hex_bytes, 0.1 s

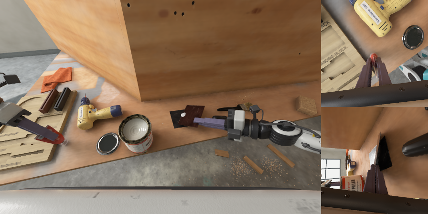R 165 416 249, -79 45 42, 39 90 -21, 0. L -411 380 164, 19 98 -4, 96 -20 -22, 15. Base. Head 0 52. Camera 1365, 0 78 62, 100 0 0

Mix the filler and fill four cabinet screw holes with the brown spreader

80482C7AE800800800FFF7F48008027FC83B69BEA5800800800800800
